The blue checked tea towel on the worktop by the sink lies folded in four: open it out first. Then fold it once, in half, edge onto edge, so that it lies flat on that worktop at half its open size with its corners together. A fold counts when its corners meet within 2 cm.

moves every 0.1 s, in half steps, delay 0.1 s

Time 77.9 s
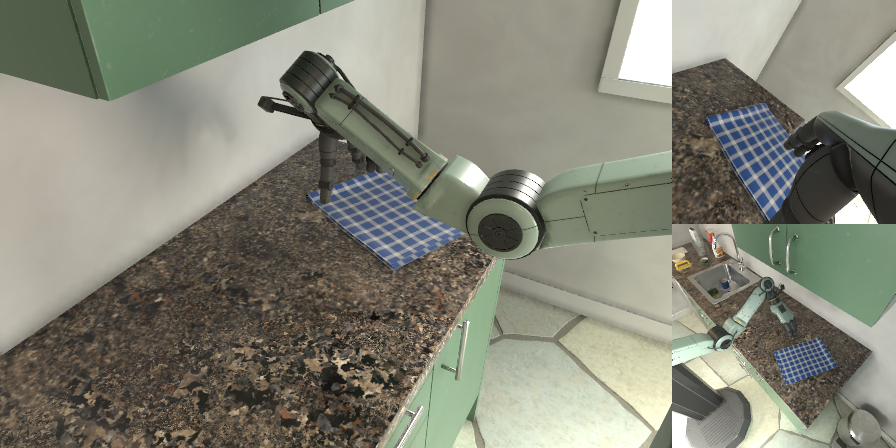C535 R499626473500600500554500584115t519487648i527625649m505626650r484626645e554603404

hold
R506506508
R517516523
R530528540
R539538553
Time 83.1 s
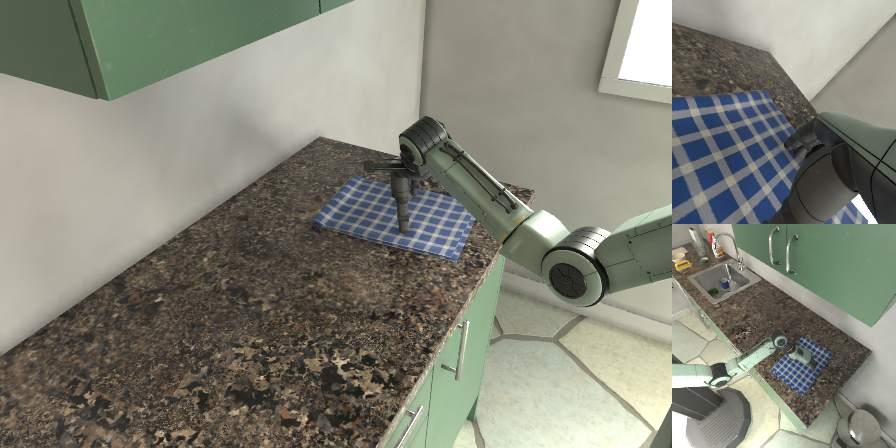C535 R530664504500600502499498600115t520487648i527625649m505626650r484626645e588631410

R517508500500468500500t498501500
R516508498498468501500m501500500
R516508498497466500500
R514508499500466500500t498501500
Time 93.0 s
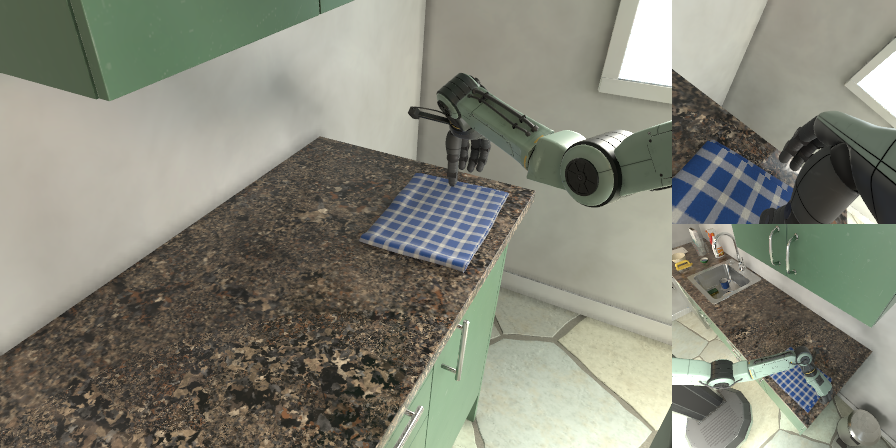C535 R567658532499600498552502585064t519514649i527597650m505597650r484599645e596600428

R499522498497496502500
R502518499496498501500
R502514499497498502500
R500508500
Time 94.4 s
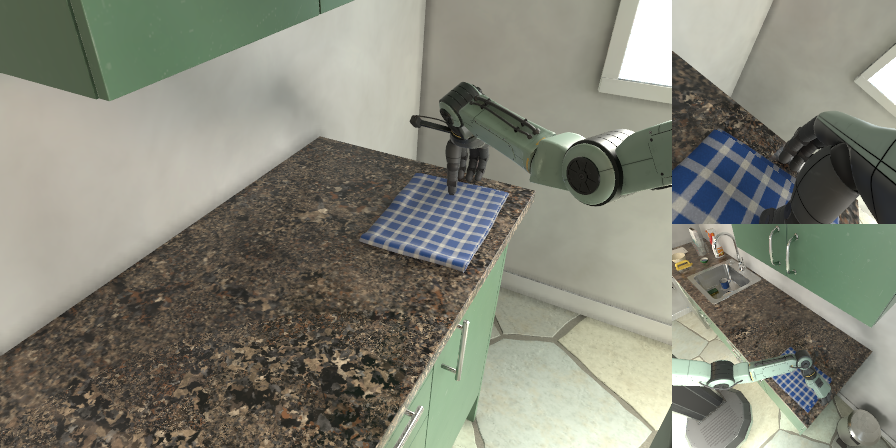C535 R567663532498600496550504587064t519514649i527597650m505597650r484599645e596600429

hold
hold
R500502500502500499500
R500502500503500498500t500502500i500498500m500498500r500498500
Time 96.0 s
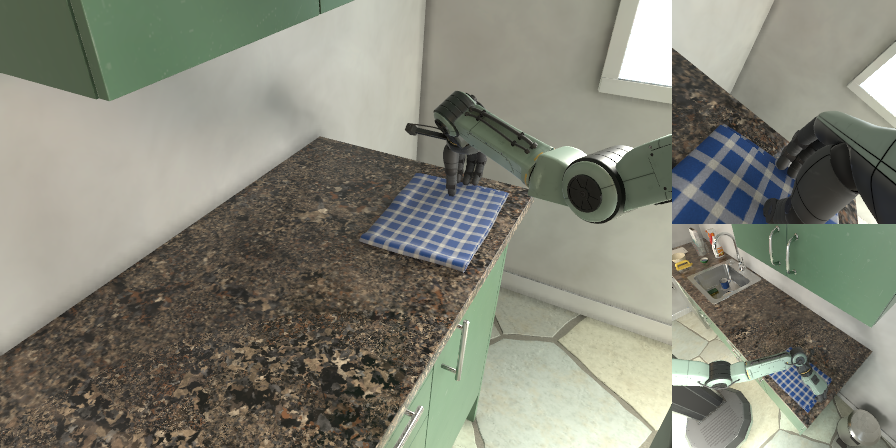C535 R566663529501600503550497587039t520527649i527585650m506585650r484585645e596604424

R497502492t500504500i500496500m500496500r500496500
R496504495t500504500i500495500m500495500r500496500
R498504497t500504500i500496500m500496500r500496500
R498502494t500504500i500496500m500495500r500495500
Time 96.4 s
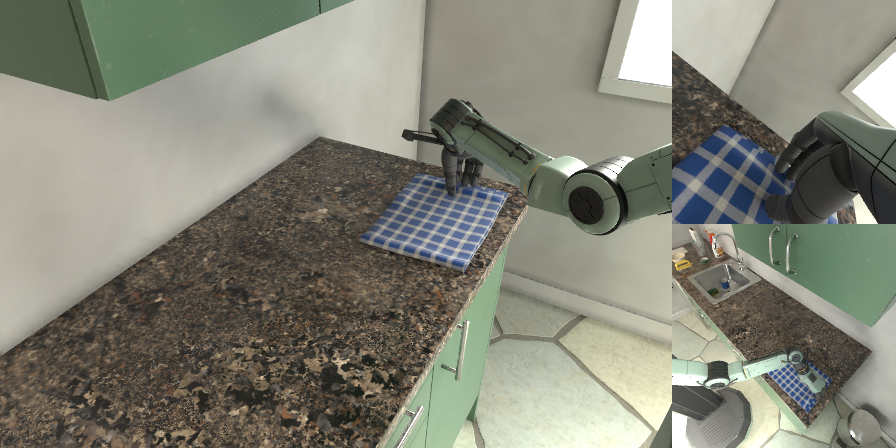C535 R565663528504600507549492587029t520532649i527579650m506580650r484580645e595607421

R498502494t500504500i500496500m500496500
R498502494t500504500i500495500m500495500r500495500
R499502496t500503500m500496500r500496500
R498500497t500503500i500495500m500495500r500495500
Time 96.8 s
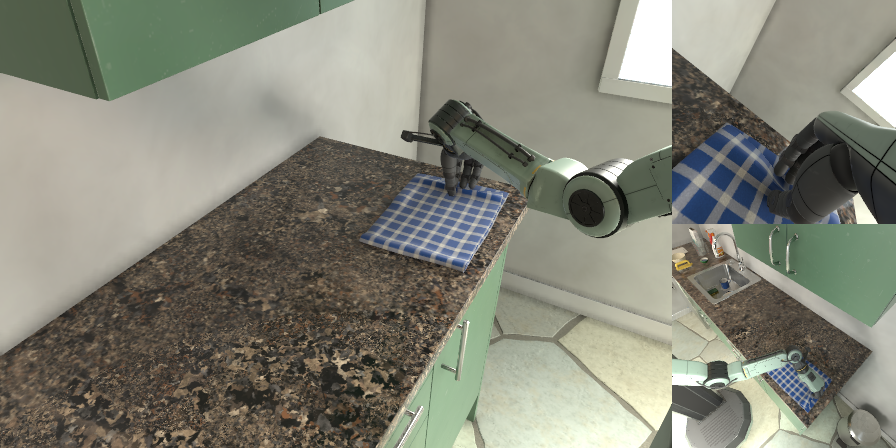C535 R564663526504600507549492587018t520537648i527574650m506574650r484575646e595607420

R496500495t500503500m500496500r500496500
R496500495t499503501i500495500m500495500r500496500
R498500494t499503501i500494500m500494500r500495500
R498500494t500504500i500494499m500494499r500495500
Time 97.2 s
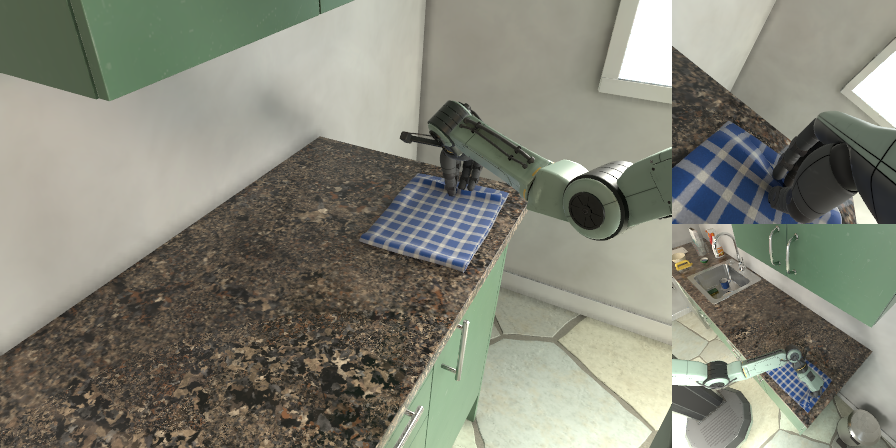C535 R564663525504600507550492587010t520541649i527569650m506570650r484569646e595608419

R498500497t500506500i500493500m500493499r500495500
Rt500507499i500493499m500493498r500495500
Rt500508500i500493499m500492499r500495500
Rt500507498m500496498r500495500
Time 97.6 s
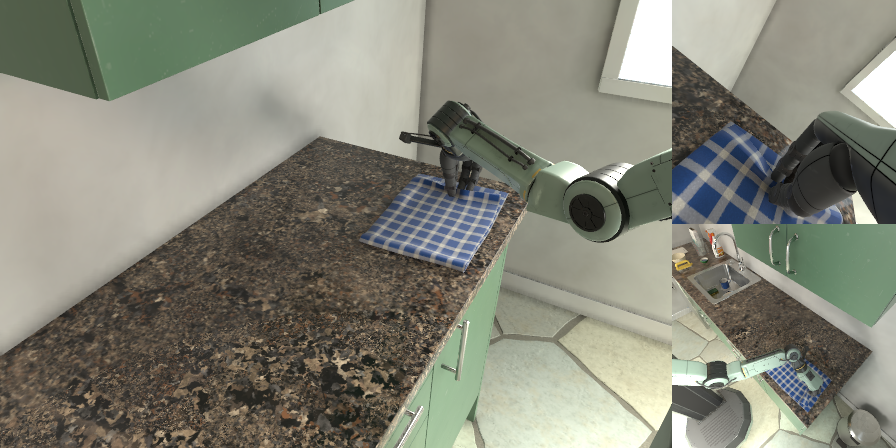C535 R563663525504600507549492586003t520543650i527564651m505566652r484563646e595608419

Rt501520493i500489496m500492496
Rt503533487i499481492m501487493
Rt504539483i498477490m501485493
hold
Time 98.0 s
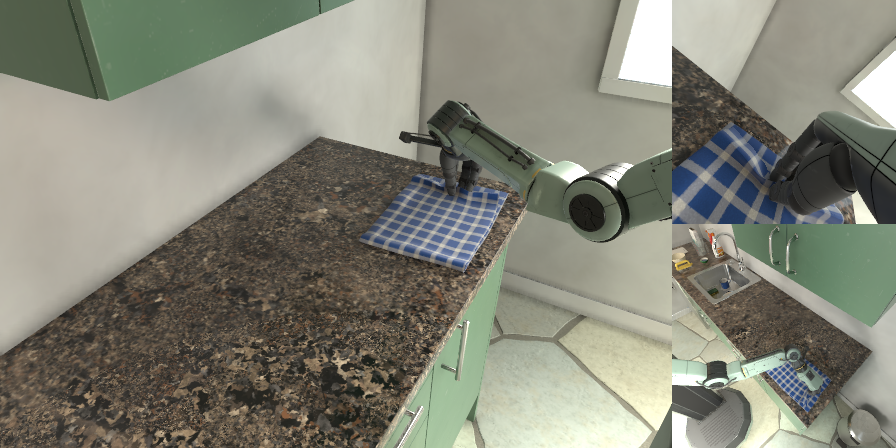C535 R563663525504600507549492587000t520545649i530562651m505563651r484559646e595608419

hold
R498482494499498498500
R495456486500498497500
R487426479502498499500
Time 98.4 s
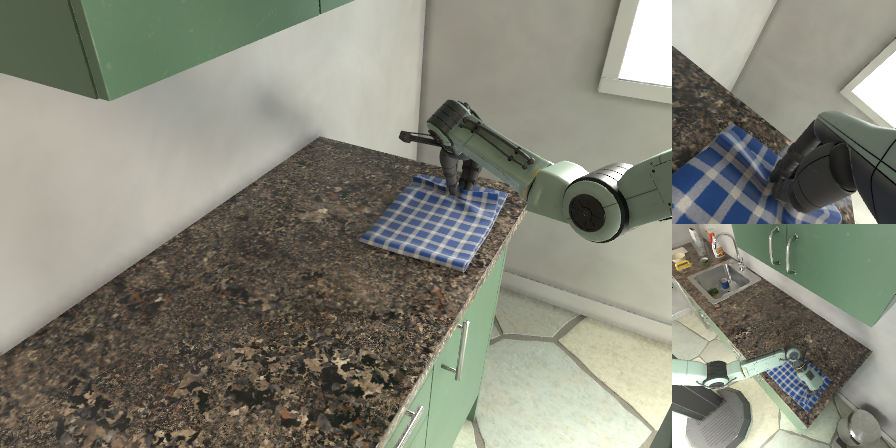C535 R563661524504600507549492587000t518548649i528562651m503562651r484558646e595609418

R483406470502496499500
R476402460502496499500
R471410454502498499500
R473426456502498499500
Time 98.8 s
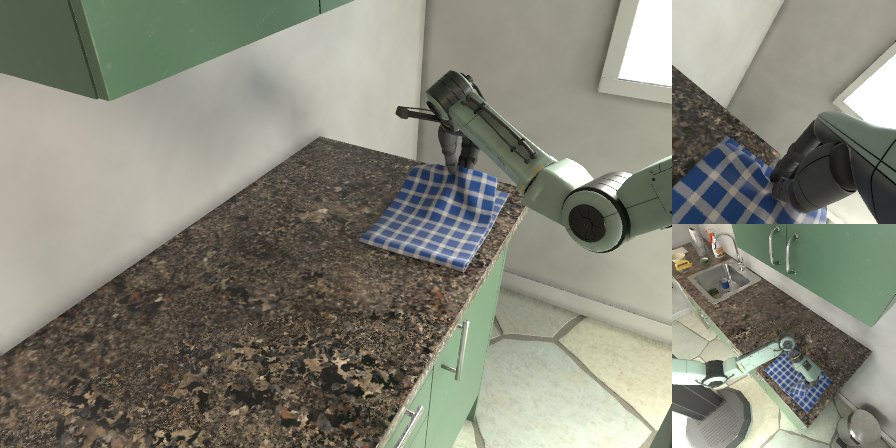C535 R559643518505599509547490588000t518548649i528562651m503562651r484558646e593611415

R475442459
R482460469499498498500
R487472479
R493486490
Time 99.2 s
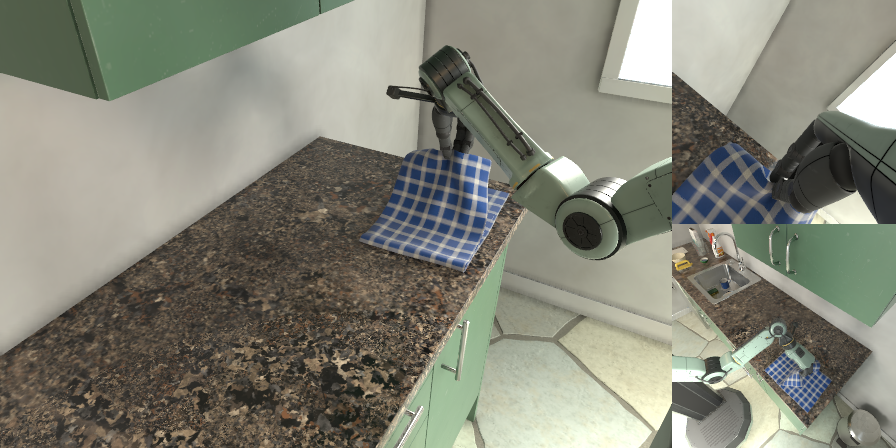C535 R554630509505599511545488588000t518548649i528562651m503562651r484558646e590611412

hold
R500498500
hold
hold
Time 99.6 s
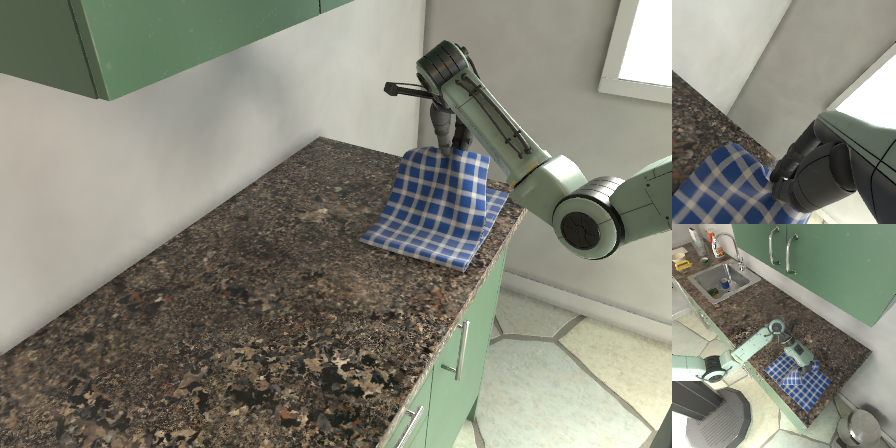C535 R553628508505599510545488589000t518548649i528562651m503562651r484558646e589610412

R500500500
hold
hold
hold
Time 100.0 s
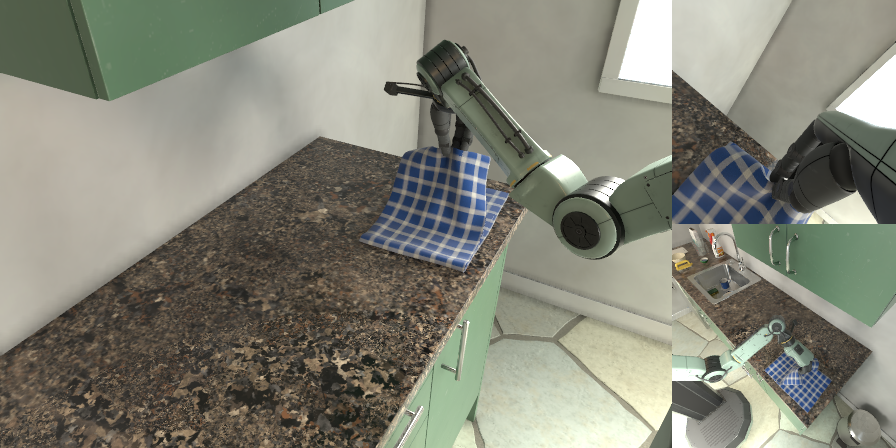C535 R553628508505599510545489589000t518548649i528562651m503562651r484558646e589610412

hold
R490488483
R477478462
R466468440502498499500
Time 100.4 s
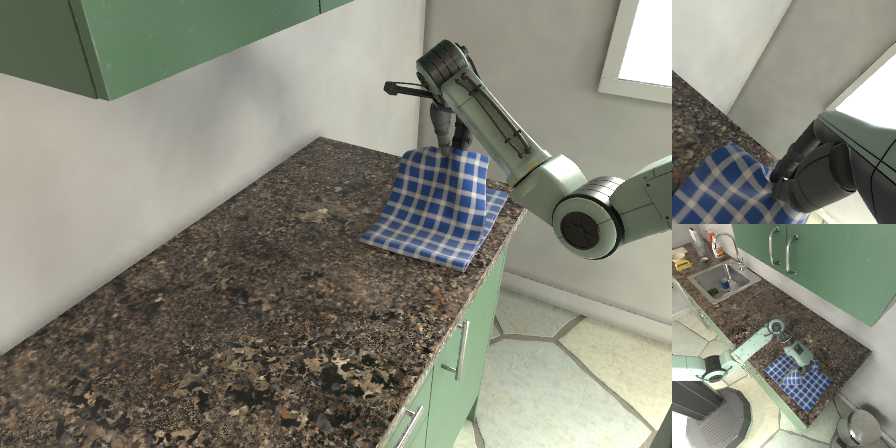C535 R552627507505599510545489589000t518548649i528562651m503562651r484558646e589610411

R457460425503496500500
R451460417507496502500
R452466414511498505500
R451474412511498509500
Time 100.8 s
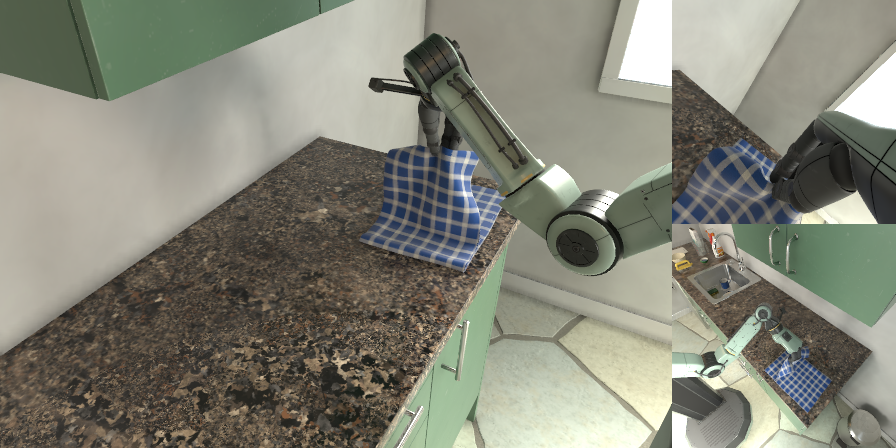C535 R543619491504599514543486589000t518548649i528562651m503562651r484558646e584613404

R451482409513498511500
R450488408514498512500
R450494408512498513500
R451502409509498513500
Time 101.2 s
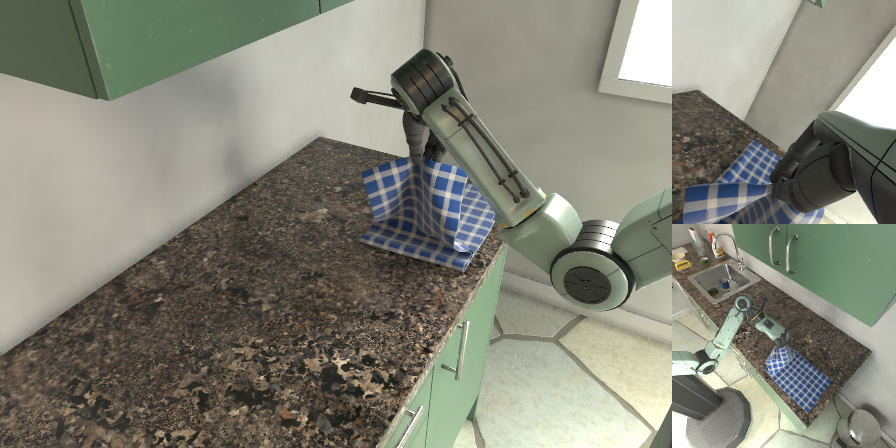C535 R531614472496597525543480588000t518548649i528562651m503562651r484558646e582617391

R450508411509498513500
R450516411505496511500
R451520412501496509500
R452530414503498510500
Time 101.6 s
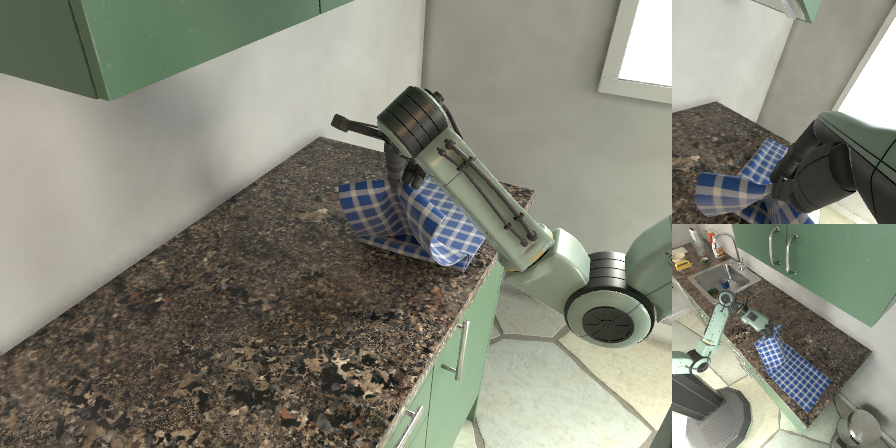C535 R520616452486594532543477587000t518548649i528562651m503562651r484558646e582621379

R451536417505498514500
R454542420501496509500
R456548423498496504500
R457558427496496501500
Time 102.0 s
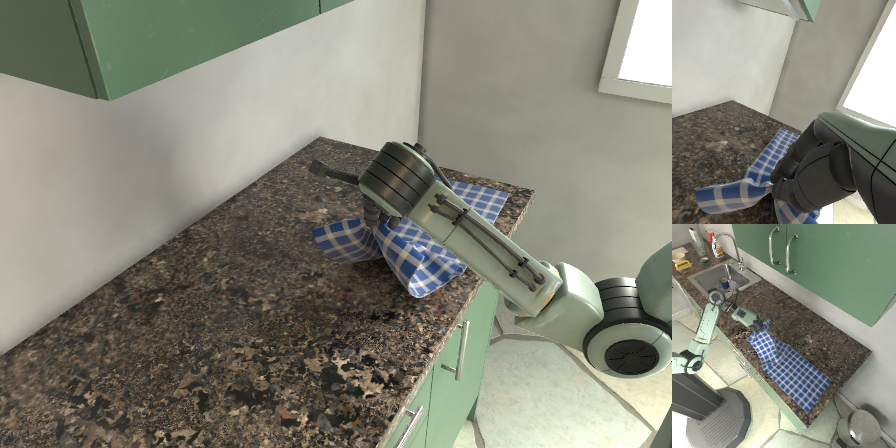C535 R509623434478592534543478587000t518548649i528562651m503562651r484558646e583624370

R459566433494496499500
R462572441492496493500
R465578446491496487500
R470584455493496483500
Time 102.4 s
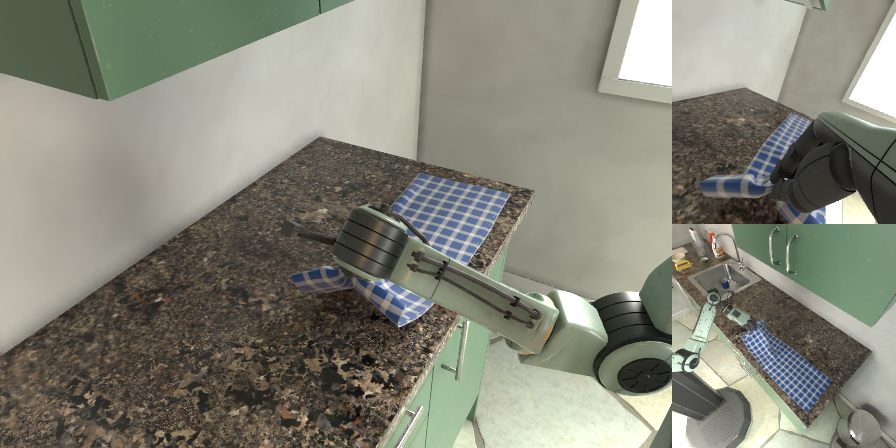C535 R499638419479593530541480589000t518548649i528562651m503562651r484558646e582623364

R474586464491496481500
R481578474491496481500
R488560484493498483500
R494538492494498485500
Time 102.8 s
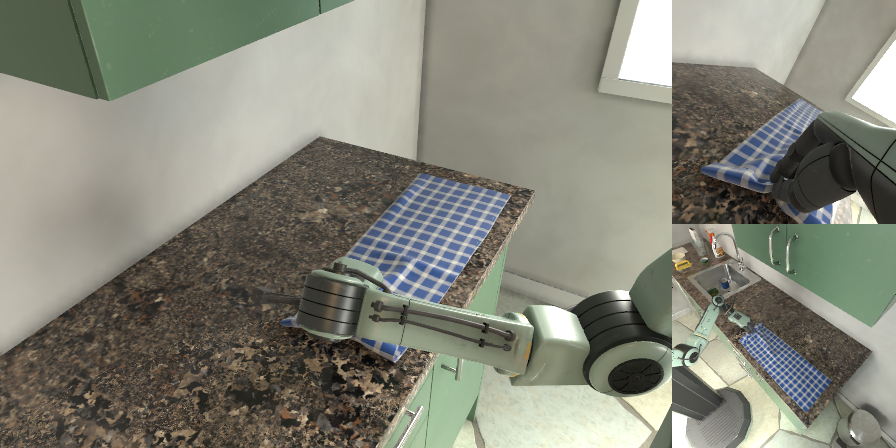C535 R494656411492597525536479591000t518548649i528562651m503562651r484558646e577620362

R495520496495498489500
hold
R502502499
hold
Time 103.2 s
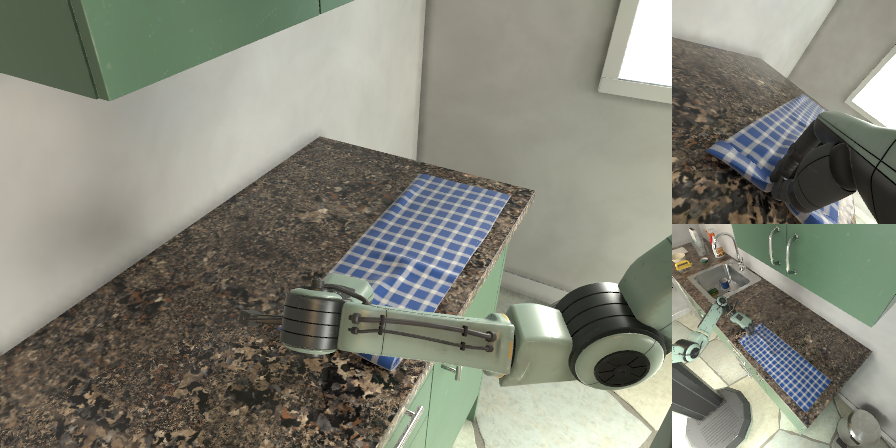C535 R493662409500598522533479592000t518548649i528562651m503562651r484558646e572617362

hold
Rt506534485
Rt504525490i498485494m502493496r500503500
Rt503508497i499498498m502502498r500508500
Rt502495500i499508500m501508499r500511500
Rt502493500i499511500m501508499
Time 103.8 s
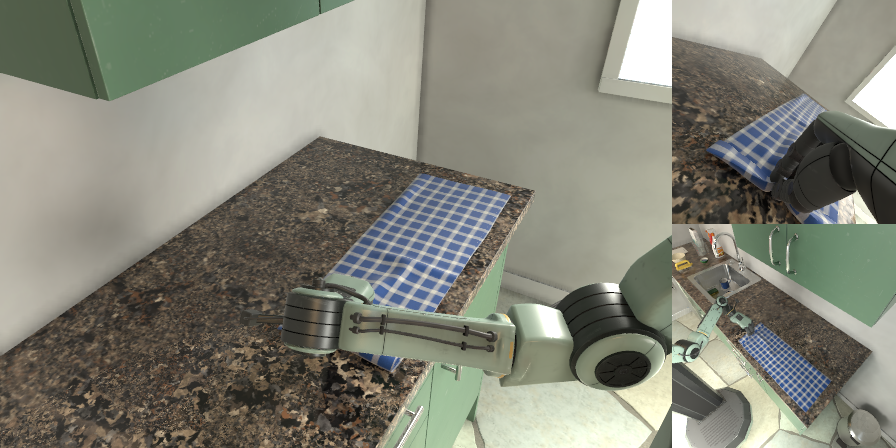C535 R493662409500598522533480592000t518548649i528563651m504564651r484561646e573618362

Rt502492500i499508498r500506500
R500500500t500495500i500503499
Rt500499500m500500501
Rt500498500i500501500m500502500r500503500
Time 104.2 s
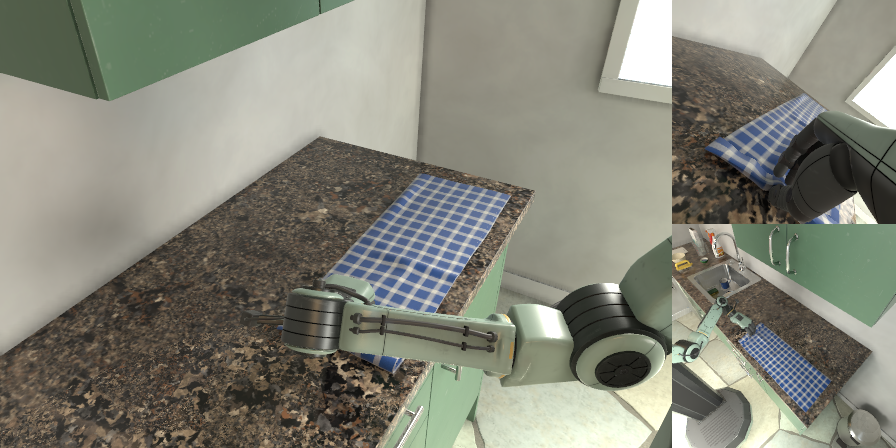C535 R493662409500598521533480592012t520541648i527572649m505571650r484571646e573618362

hold
R499496498
R495482489501500502500t500495500i500504500m500504500r500505500
R490464480502500503500t500497500i500502500m500502500r500503500
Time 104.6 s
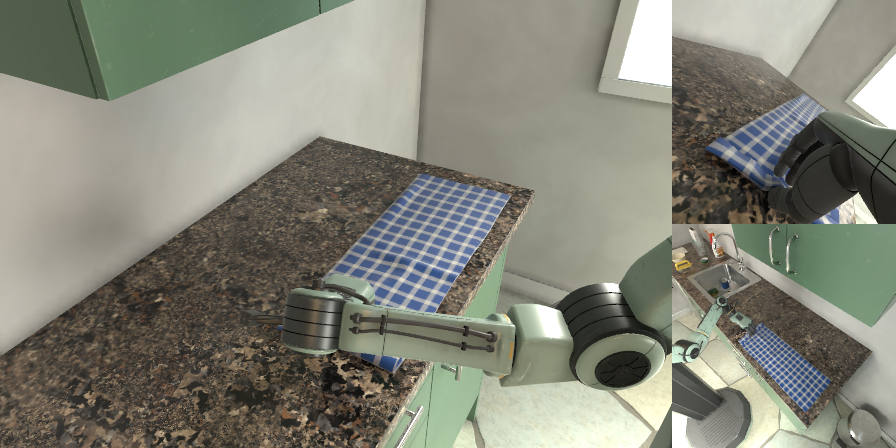C535 R493662409500598522533480592015t520539648i527573649m505573650r484573646e573618362

R493444483502492506500t500495500i500505500m500505500r500505500
R499436491500484507500t500493500i500507500m500507500r500507500
R504456502499478498500t500490500i500510500m500510500r500510500
R506482508496472491500t500489500i500511500m500511500r500511500
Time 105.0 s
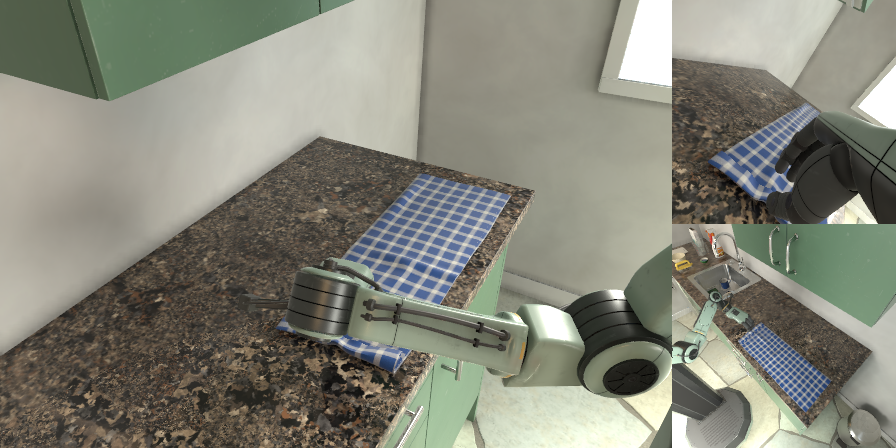C535 R491650406494597522526480594029t520532648i527580649m505580650r484581646e574619360

R505498511495468489500t500489500i500511500m500511500r500511500
R504498509496466491500t500489500i500511500m500511500r500511500
R507500510495466494500t500488500i500511500m500511500r500511500
R508500511496466495500t500488500i500511500m500511500r500511500
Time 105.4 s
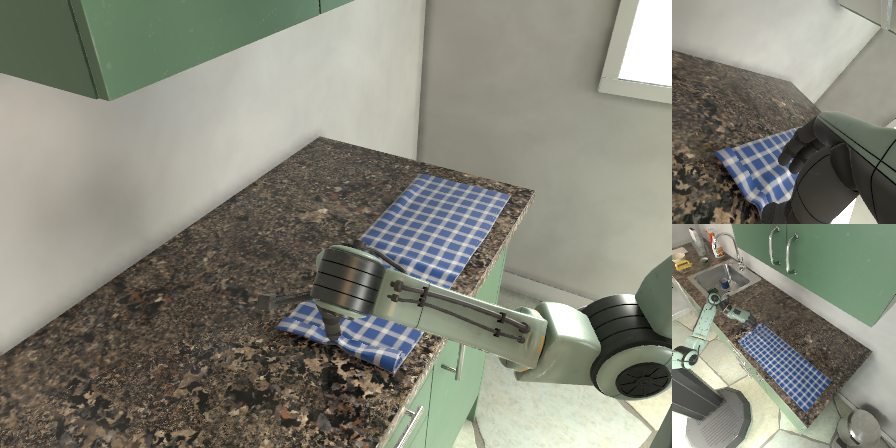C535 R493649408497598517501483598056t520519649i527594649m505594650r484595646e580622362

R509502513498466497500t500488500i500511500m500511500r500511500
R509502513496466498500t500489500i500511500m500511500r500511500
R509504516496466498500t500489500i500511500m500511500r500511500
R509504516496466498500t500489500i500511500m500511500r500511500
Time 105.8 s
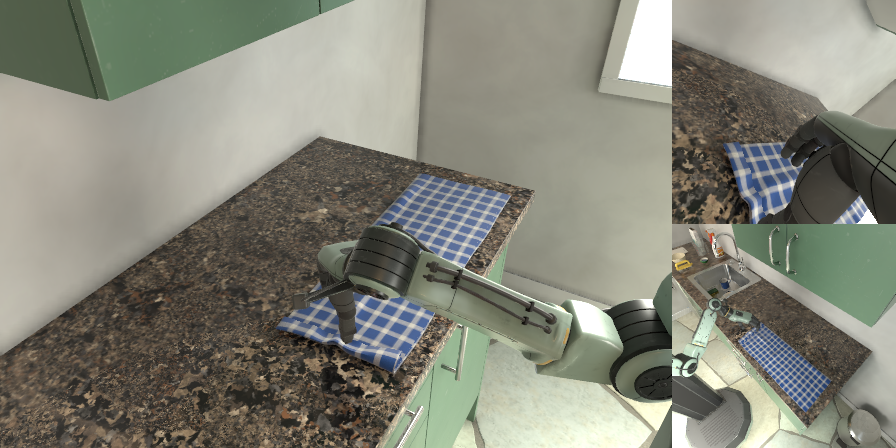C535 R495649410496599513474486596084t519505649i527608650m505608650r484609646e588626364

R511504515496466498500t500488500i500511500m500512500r500511500
R509502513496466498500t500489499i500507501m500512500r500510500
R509502513495466496500t500492499i500504501m500509500r500509500
R508504514495466496500i500505499
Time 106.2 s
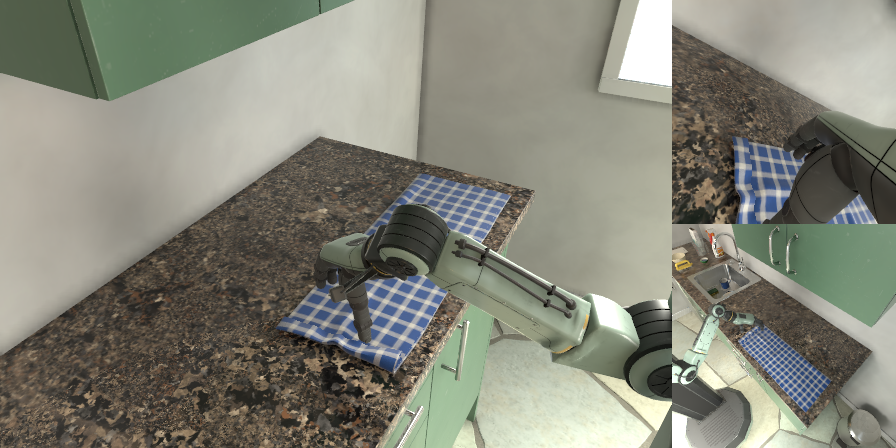C535 R497650413496599509449490586113t519490648i527622650m505623650r484623646e595629367

R509504516496466498500
R509502516496466498500i500504499
R511504515496466498500
R509504513496468498500
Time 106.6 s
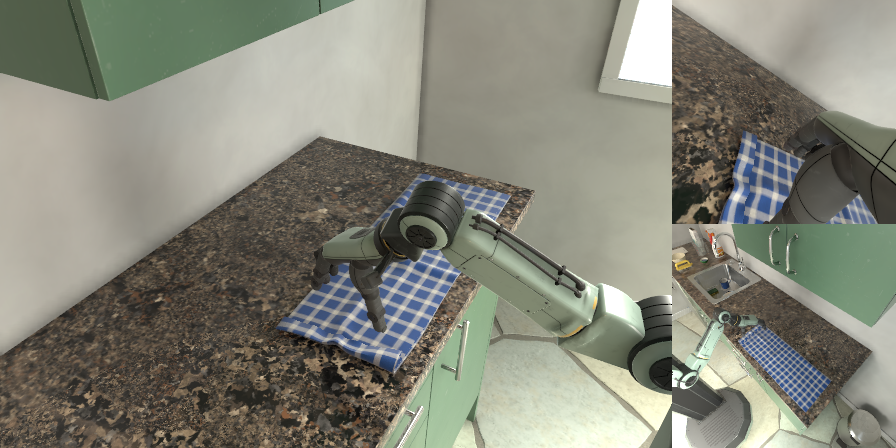C535 R499651416496600505428494569115t519487648i527625649m505626650r484627646e599631370

R507502512496472498500
R505502511496478498500
R505502506498484497500
R504502505499488498500
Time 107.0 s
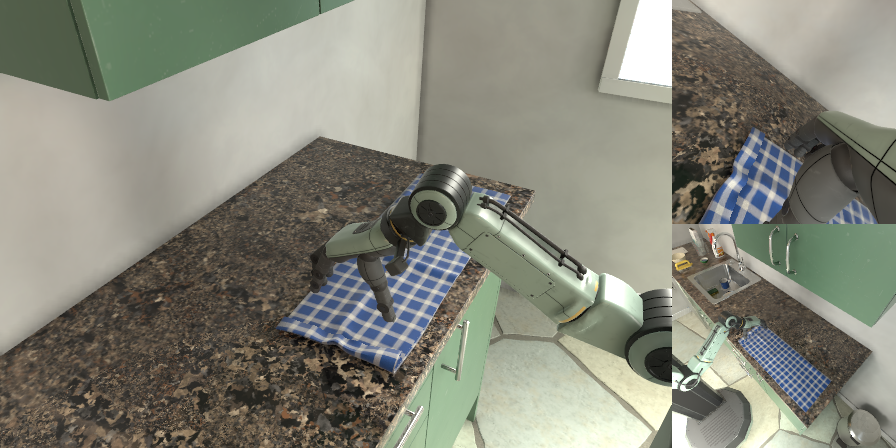C535 R500652419498600501416497554115t519487648i527625649m505626650r484627646e601631373

hold
hold
hold
R505514506
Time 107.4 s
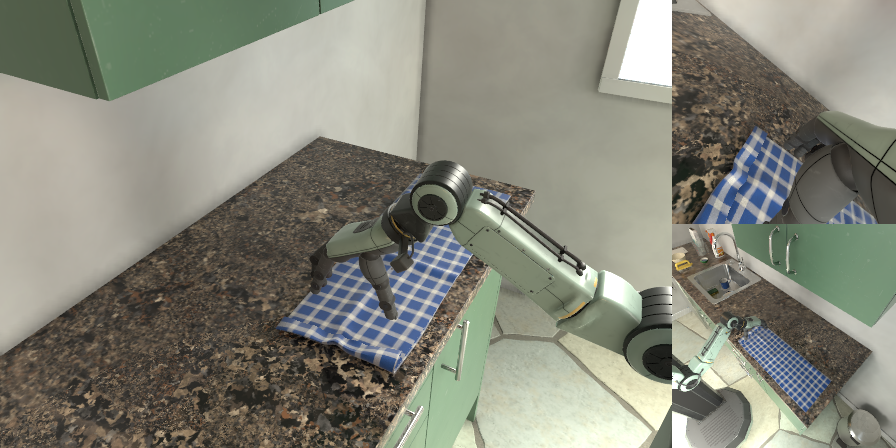C535 R500652419498600501414498550115t519487648i527625649m505626650r484627646e601631374

R510530510
R506542505
R499544496
R496538491500500500500
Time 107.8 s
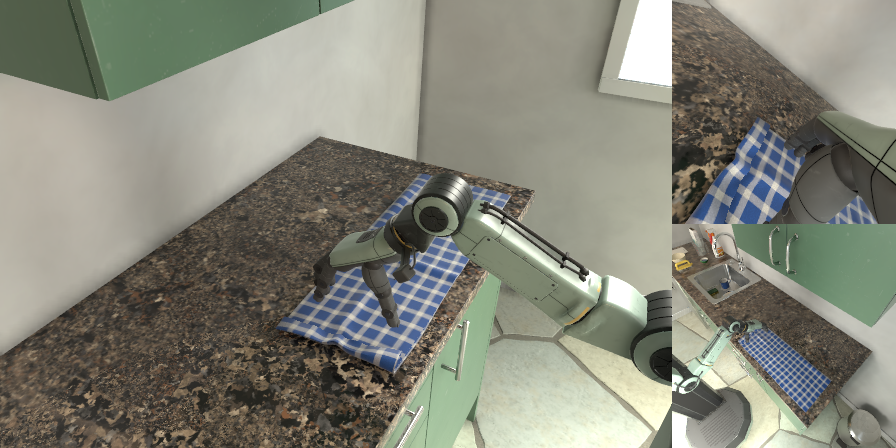C535 R501659420498600501414498550115t519487648i527625649m505626650r484627646e603631373

R496528491
R493514488
R487504479
R479498468
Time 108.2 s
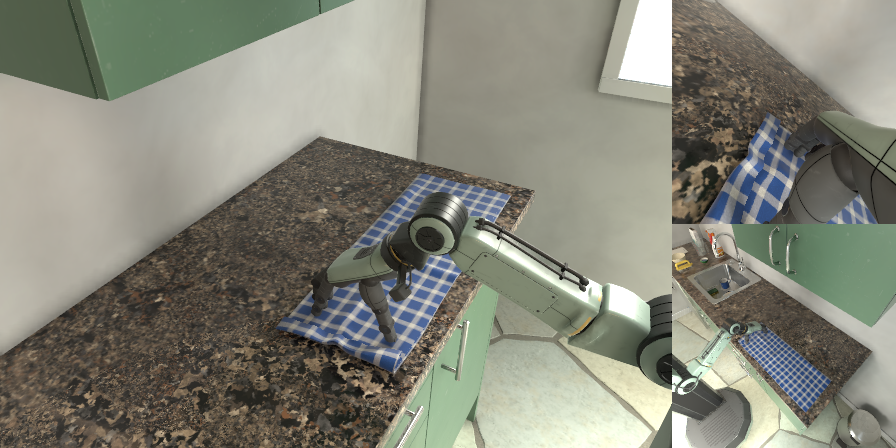C535 R500664418498600501414498550115t519487648i527625649m505626650r484627646e604632372

R474498457
R473498453
R473498453
R474500454
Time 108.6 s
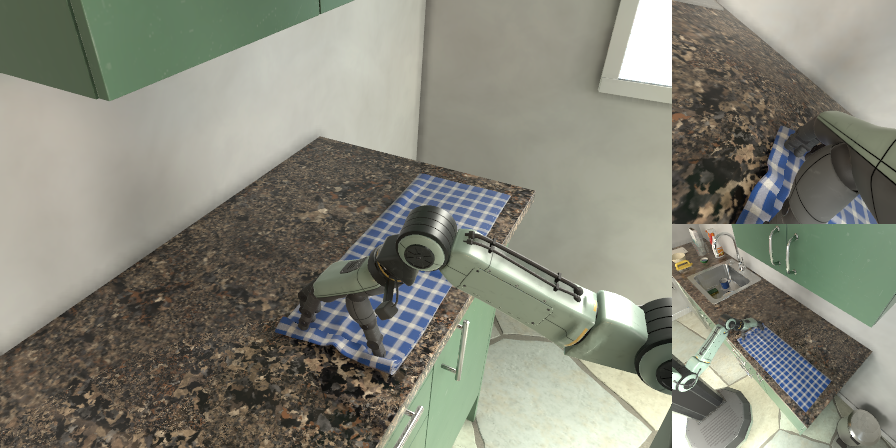C535 R494663408498600501414498550115t519487648i527625649m505626650r484627646e602631370

R474500454
R473498456
R471498454
R473500453
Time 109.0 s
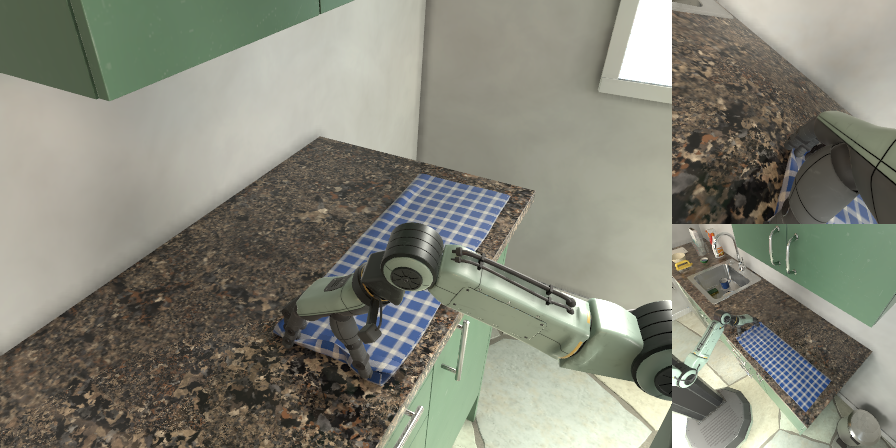C535 R488663398498600501414498550115t519487648i527625649m505626650r484627646e598631367

R474494454
R482460466
R501432477t500506501i500496501m500498500r500498500
R537444490500502500500t500509501i500492501m500495500r500494500
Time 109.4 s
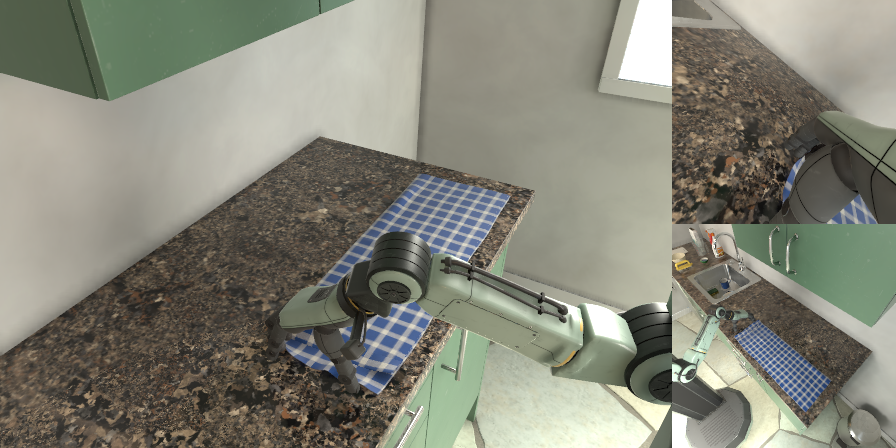C535 R484658390498600501414498550115t519487648i527625649m505626650r484627646e594629365

R571472502500504500500t500511501i500490501m500492500r500491500
R576494509t500511500i500490500m500490500r500490499
R564502510499502498500t500511500i500490500m500489500r500490500
R548506507t500511500i500489500m500489500r500490500
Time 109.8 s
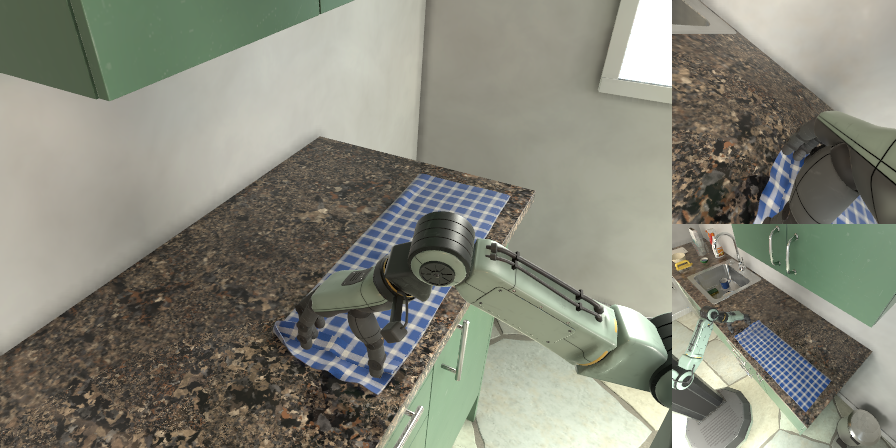C535 R497652390497600501415497552094t520501649i527612650m505616650r484616645e602632364

R531506505499502498500t500511500i500489500m500489500r500489500
R517504503t500506500i500490500m500489500r500489500
Rt500504500i500496500m500495500r500490500
Rt500503500i500497500m500495500r500496500
